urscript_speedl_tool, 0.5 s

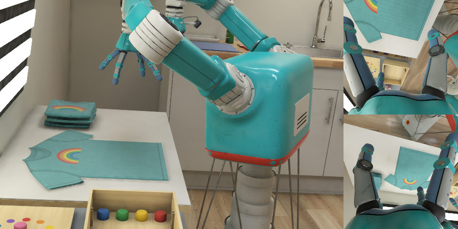R 20 272 1702, 0 100 0, -46 0 -89, 126, tips 0 -73 123, 95 0 110, 0 72 123, -95 0 110. L -96 299 1393, 0 100 0, 46 0 89, 126, tips 0 73 123, 96 0 108, 0 -73 123, -96 0 108. Base. Camera 1343, 2 28 96, 100 -8 0

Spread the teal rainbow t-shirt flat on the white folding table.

speedl(in_tool([0.000, 0.000, 0.000, 0.00, 0.00, 0.00]), a=5) # right
rq_move(0) # right
set_thumb([0.000, 0.000, 0.000]) # right
set_index([0.000, 0.000, 0.000]) # right
set_middle([0.000, 0.000, 0.000]) # right
set_ring([0.000, 0.000, 0.000]) # right
speedl(in_tool([0.001, 0.000, -0.001, 0.00, 0.00, 0.00]), a=5) # left
rq_move(0) # left
set_thumb([0.000, 0.000, 0.000]) # left
set_index([0.000, 0.000, 0.000]) # left
set_middle([0.000, 0.000, 0.000]) # left
set_ring([0.000, 0.000, 0.000]) # left
set_base([0.081, 0.001, -0.074])
